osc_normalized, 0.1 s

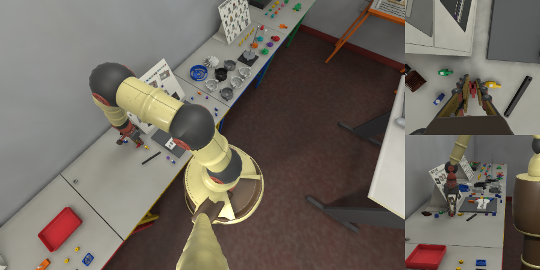R 570 122 24, 0 0 -100, -98 -20 0, 16. Camera 17 148 973, 26 -32 -91, -77 -64 1

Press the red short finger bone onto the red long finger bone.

[0.000, 0.000, 0.000, 0.000, 0.000, 0.000, 1.00]
